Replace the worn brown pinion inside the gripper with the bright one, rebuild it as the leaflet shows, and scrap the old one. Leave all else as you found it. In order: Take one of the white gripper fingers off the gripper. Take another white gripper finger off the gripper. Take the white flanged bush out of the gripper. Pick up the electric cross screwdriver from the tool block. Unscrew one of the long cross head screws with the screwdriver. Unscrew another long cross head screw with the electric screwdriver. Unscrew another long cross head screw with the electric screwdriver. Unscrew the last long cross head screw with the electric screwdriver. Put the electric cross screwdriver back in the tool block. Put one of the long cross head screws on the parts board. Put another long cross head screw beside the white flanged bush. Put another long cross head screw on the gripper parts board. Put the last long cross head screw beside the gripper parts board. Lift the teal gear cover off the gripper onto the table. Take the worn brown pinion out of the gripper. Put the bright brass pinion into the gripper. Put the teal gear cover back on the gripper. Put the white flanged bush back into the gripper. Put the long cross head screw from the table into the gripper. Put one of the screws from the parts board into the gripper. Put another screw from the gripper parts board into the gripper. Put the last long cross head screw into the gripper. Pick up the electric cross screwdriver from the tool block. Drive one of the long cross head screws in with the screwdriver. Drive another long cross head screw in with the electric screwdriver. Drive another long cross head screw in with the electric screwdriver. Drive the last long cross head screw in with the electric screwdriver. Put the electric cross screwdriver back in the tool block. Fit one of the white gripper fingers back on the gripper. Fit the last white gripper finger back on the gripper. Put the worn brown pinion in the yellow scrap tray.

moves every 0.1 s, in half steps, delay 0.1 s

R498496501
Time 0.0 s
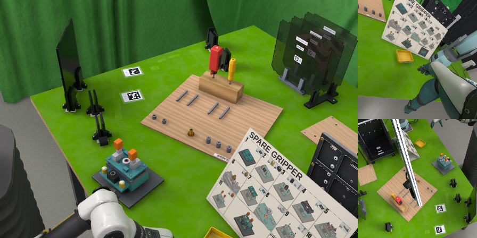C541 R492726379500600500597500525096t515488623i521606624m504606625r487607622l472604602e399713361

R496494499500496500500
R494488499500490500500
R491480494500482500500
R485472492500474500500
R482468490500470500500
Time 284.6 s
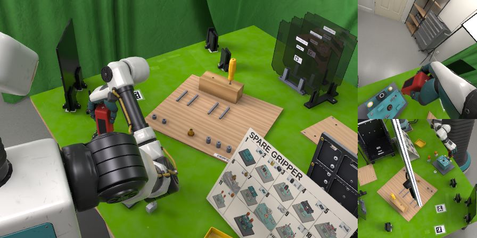C541 R447702483500600499405501533036t514522624i521572626m504574626r488562621l472567609e490689410

R497484497
R499484496
R499486496
R499488496
R497490497
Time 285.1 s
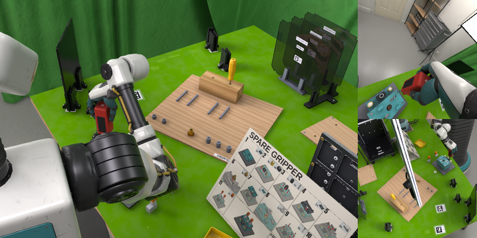C541 R446699483500600499405501533036t514522624i521572626m504574626r488562621l472567609e490688411

hold
hold
R499494496
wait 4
R499496498
R501498498
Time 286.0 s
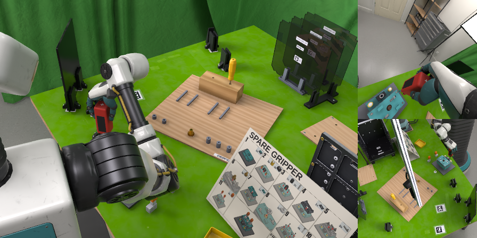C541 R446699482500600499405501533036t514522624i521572626m504574626r488562621l472567609e490688411

R501500498
hold
R499498496
hold
hold
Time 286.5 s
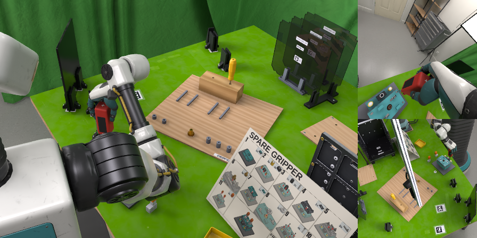C541 R447700482500600499405501533036t514522624i521572626m504574626r488562621l472567609e491688411

hold
R498494499
hold
R498496499
R498496499
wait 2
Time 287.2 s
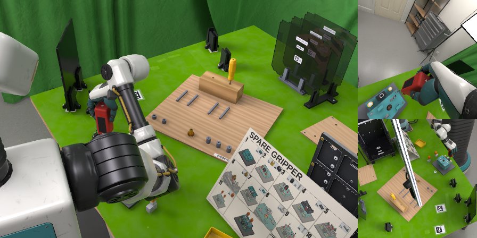C541 R446700483500600499405501533036t514522624i521572626m504574626r488562621l472567609e490688411

hold
hold
hold
hold
hold
hold
R499492496
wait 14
R498498499
hold
R499498496
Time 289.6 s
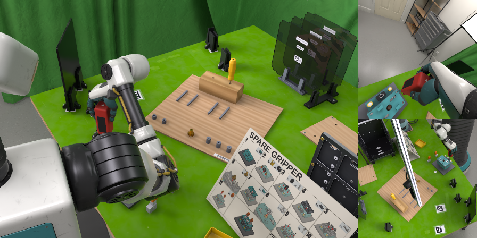C541 R446700483500600499405501533036t514522624i521572626m504574626r488562621l472567609e490688411

R499498496
R499500496
hold
R499500496
hold
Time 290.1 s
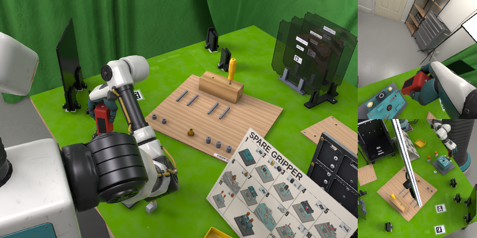C541 R446701483500600499405501533036t514522624i521572626m504574626r488562621l472567609e490689411

R499500498
R499498498
R499498496
R499498496
R497498497
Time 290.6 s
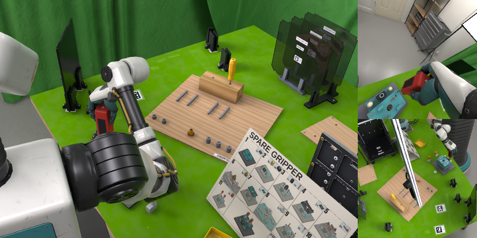C541 R447702483500600499405501533036t514522624i521572626m504574626r488562621l472567609e490689410

R498498499
R499498498
R499500498
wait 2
R499494498
hold
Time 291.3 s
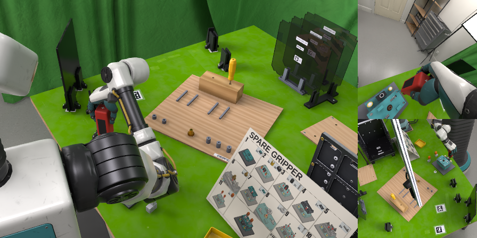C541 R446702483500600499405501533036t514522624i521572626m504574626r488562621l472567609e490689410

hold
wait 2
R497496497
hold
hold
R499498498
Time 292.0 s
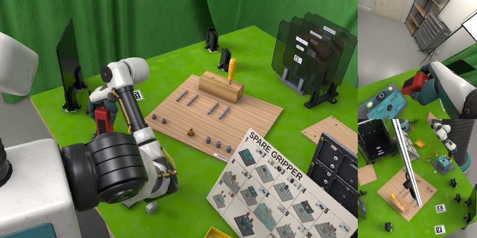C541 R446702483500600499405501533036t514522624i521572626m504574626r488562621l472567609e490689410

hold
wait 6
R499496496
hold
hold
hold
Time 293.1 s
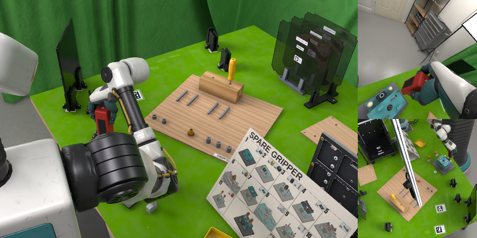C541 R447702483500600499405501533036t514522624i521572626m504574626r488562621l472567609e490689410

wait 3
R499494496
R499492498
R499490498
R498488499
hold
hold
R499494496
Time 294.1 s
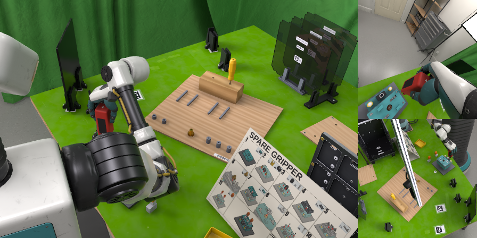C541 R447702483500600499405501533036t514522624i521572626m504574626r488562621l472567609e490689410

hold
hold
hold
hold
hold
hold
hold
hold
hold
R497494497
hold
hold
hold
hold
hold
hold
hold
hold
hold
hold
hold
hold
R499494498
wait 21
R497494497
hold
hold
R499494496
hold
hold
hold
hold
hold
hold
hold
hold
hold
hold
hold
hold
hold
R499496496
R499498496
hold
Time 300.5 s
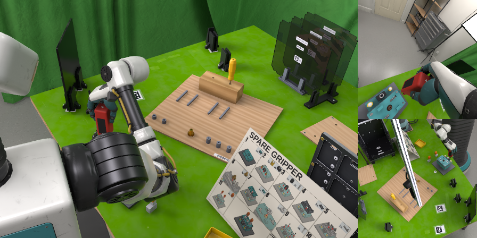C541 R446701483500600499405501533036t514522624i521572626m504574626r488562621l472567609e490689410

R499498498
R499500498
hold
R497498497
R497498497
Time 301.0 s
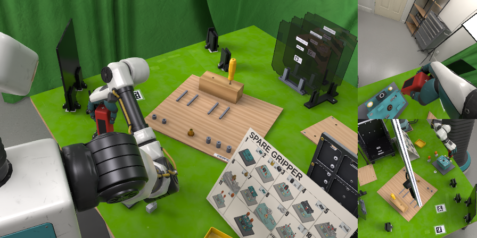C541 R447702483500600499405501533036t514522624i521572626m504574626r488562621l472567609e490689410

hold
hold
R499500498
R499498498
R499494498
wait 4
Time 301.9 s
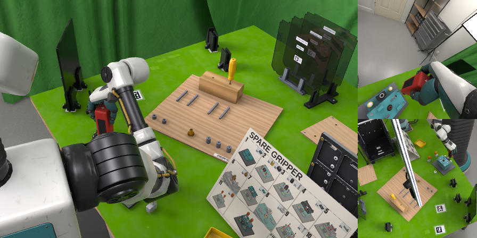C541 R446702483500600499405501533036t514522624i521572626m504574626r488562621l472567609e490689410

R497496497
R497498497
R499500496
hold
hold
hold
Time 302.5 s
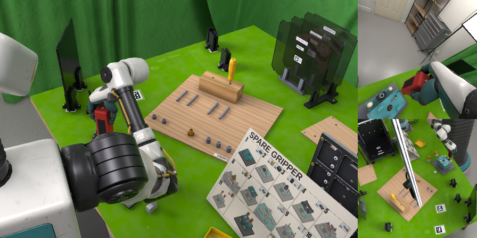C541 R446702483500600499405501533036t514522624i521572626m504574626r488562621l472567609e490689410

hold
hold
hold
hold
hold
hold
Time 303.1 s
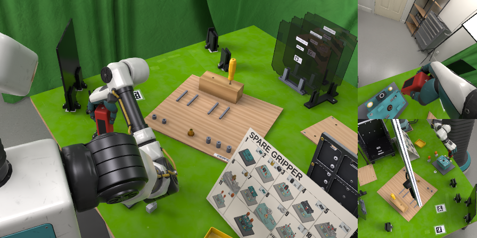C541 R446702483500600499405501533036t514522624i521572626m504574626r488562621l472567609e490689410

hold
hold
hold
hold
hold
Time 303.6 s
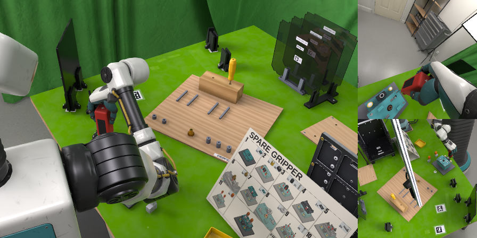C541 R446702483500600499405501533036t514522624i521572626m504574626r488562621l472567609e490689410

hold
hold
hold
hold
hold
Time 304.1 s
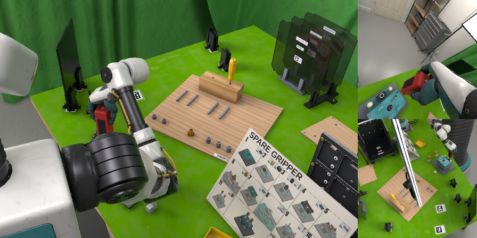C541 R446702483500600499405501533036t514522624i521572626m504574626r488562621l472567609e490689410

hold
hold
hold
hold
hold
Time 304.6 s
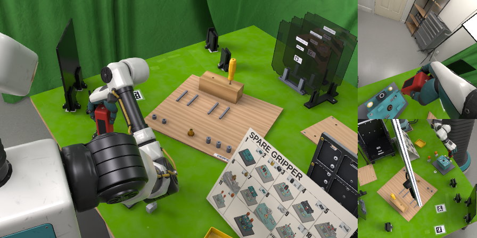C541 R446702483500600499405501533036t514522624i521572626m504574626r488562621l472567609e490689410

hold
hold
hold
hold
hold
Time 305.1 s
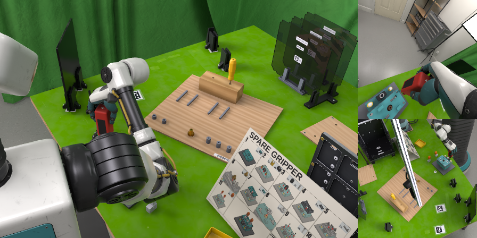C541 R446702483500600499405501533036t514522624i521572626m504574626r488562621l472567609e490689410

hold
hold
hold
hold
hold
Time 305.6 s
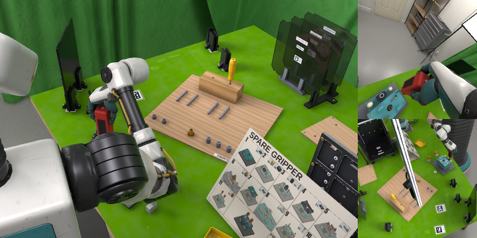C541 R446702483500600499405501533036t514522624i521572626m504574626r488562621l472567609e490689410

hold
hold
hold
hold
hold
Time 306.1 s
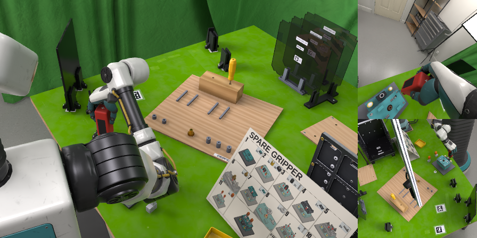C541 R446702483500600499405501533036t514522624i521572626m504574626r488562621l472567609e490689410

hold
hold
hold
hold
hold
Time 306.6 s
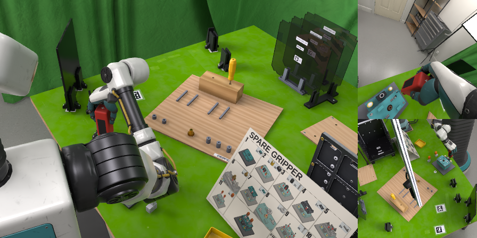C541 R446702483500600499405501533036t514522624i521572626m504574626r488562621l472567609e490689410

hold
hold
hold
hold
hold
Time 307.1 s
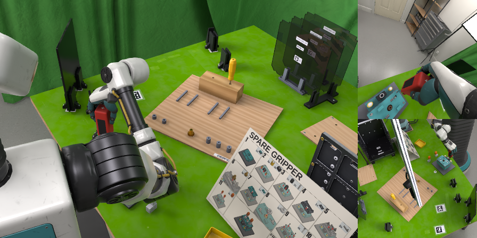C541 R446702483500600499405501533036t514522624i521572626m504574626r488562621l472567609e490689410

hold
hold
hold
hold
hold
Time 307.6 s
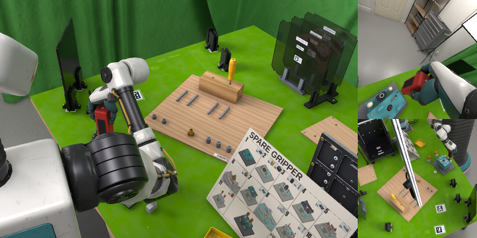C541 R446702483500600499405501533036t514522624i521572626m504574626r488562621l472567609e490689410

hold
hold
hold
hold
hold
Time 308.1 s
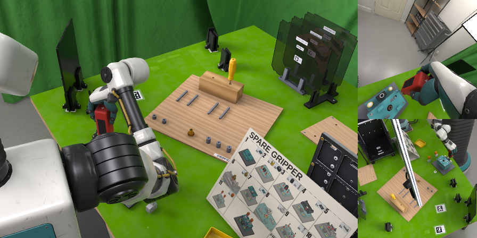C541 R446702483500600499405501533036t514522624i521572626m504574626r488562621l472567609e490689410

hold
hold
hold
hold
hold
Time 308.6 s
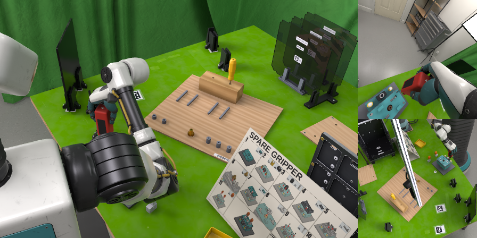C541 R446702483500600499405501533036t514522624i521572626m504574626r488562621l472567609e490689410

hold
hold
hold
hold
hold
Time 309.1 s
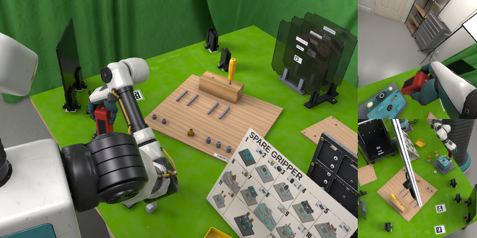C541 R446702483500600499405501533036t514522624i521572626m504574626r488562621l472567609e490689410

hold
hold
hold
hold
hold
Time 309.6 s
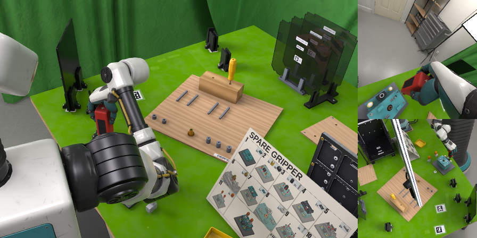C541 R446702483500600499405501533036t514522624i521572626m504574626r488562621l472567609e490689410

hold
hold
hold
hold
hold
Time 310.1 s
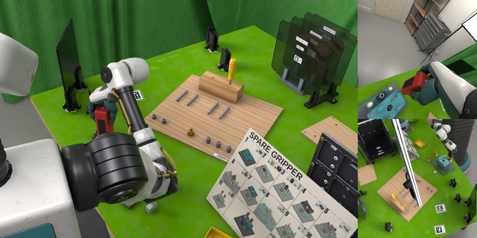C541 R446702483500600499405501533036t514522624i521572626m504574626r488562621l472567609e490689410

R499500498500504500500
R499500498500508500500
R499498498500512500500
R497498497500514500500
R497496497500516500500
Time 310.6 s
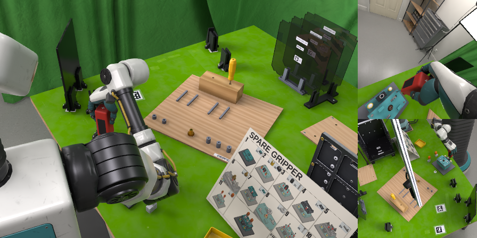C541 R447702483500600499408500538036t514522624i521572626m504574626r488562621l472567609e490690409

R497496497500516500500
R499498496502514499500
R499498496502514499500
R499496498500514500500
R498496499500514500500
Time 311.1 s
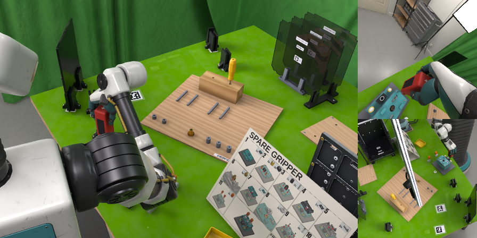C541 R446702482500600500414500550036t514522624i521572626m504574626r488562621l472567609e489692407

R498498499500514500500
R496498499499516498500
R496496499499516498500
R499496498500514500500
R499498496502514499500
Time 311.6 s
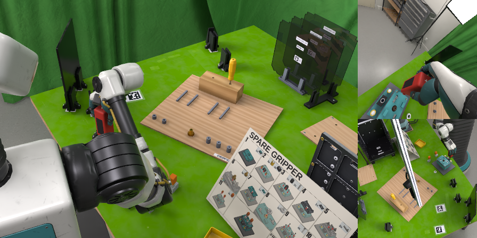C541 R446702483501600499421501561036t514522624i521572626m504574626r488562621l472567609e486693405

R499498496502514499500
R497496497500514500500
R499496498500514500500
R499498498500516500500
R499498498500516500500
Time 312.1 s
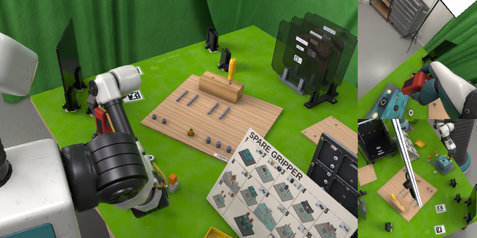C541 R446702483500600499429501571036t514522624i521572626m504574626r488562621l472567609e484695403

R499496498500514500500
R499496496502514499500
R497498497502514499500
R498498499500514500500
R496496499499516498500
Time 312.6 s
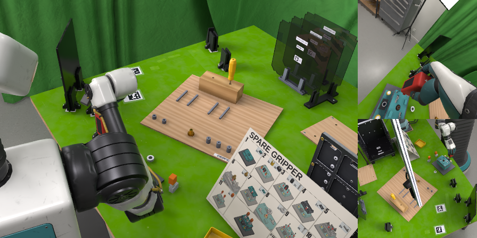C541 R446702482500600500439500579036t514522624i521572626m504574626r488562621l472567609e481696401

R498496499499516498500
R499498498500514500500
R499498496502514499500
R498496494502514499500
R499496498500514500500
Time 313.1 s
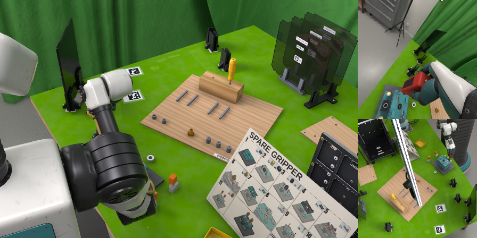C541 R446702482500600499450501587036t514522624i521572626m504574626r488562621l472567609e477698399

R498498501500514500500
R498498501500514500500
R499496498500516500500
R499496498500516500500
R498498499500514500500
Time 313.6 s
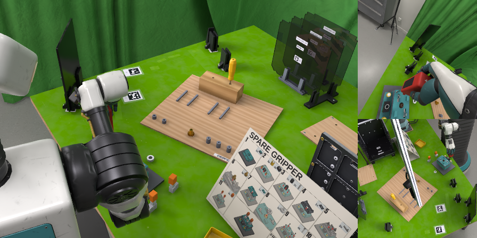C541 R446702483500600499462501593036t514522624i521572626m504574626r488562621l472567609e472698398

R495498497501514498500
R497496497501514498500
R499496498500514500500
R499498498500514500500
R499498498500516500500
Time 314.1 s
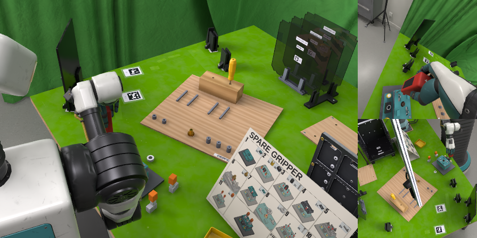C541 R446702483500600499474501597036t514522624i521572626m504574626r488562621l472567609e468699397

R498496499500516500500
R499496496502514499500
R499498496502514499500
R499498498500514500500
R496498499499512498500
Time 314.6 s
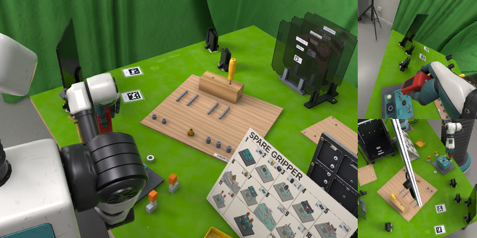C541 R446702482500600499487501599036t514522624i521572626m504574626r488562621l472567609e463699395

hold
hold
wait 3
R499500498
hold
hold
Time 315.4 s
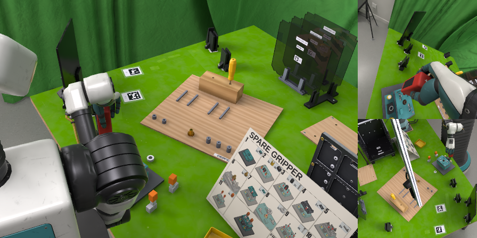C541 R446702483501600499491501600036t514522624i521572626m504574626r488562621l472567609e461698395

hold
hold
R499502498
hold
hold
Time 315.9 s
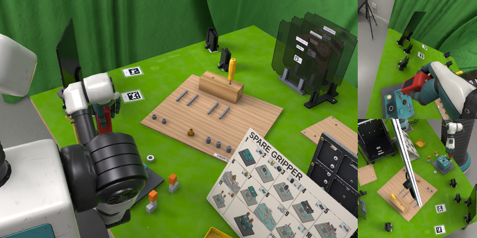C541 R446702483501600499491501600036t514522624i521572626m504574626r488562621l472567609e461698395

hold
R497500497
hold
hold
R499502498
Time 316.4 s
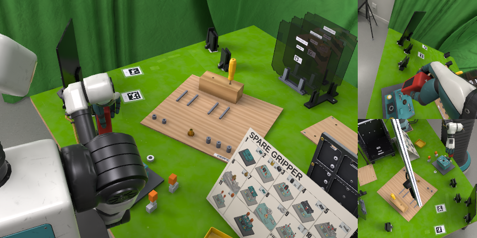C541 R446702482501600499491501600036t514522624i521572626m504574626r488562621l472567609e461698395

hold
hold
hold
R498500499
R498498499
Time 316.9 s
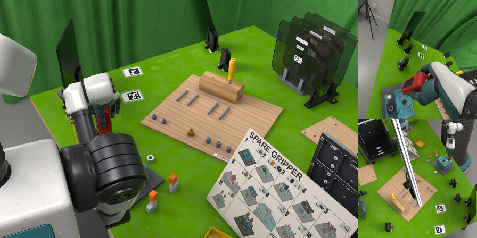C541 R446702483501600499491501600036t514522624i521572626m504574626r488562621l472567609e461699395

R498496499
hold
hold
R499494496
hold
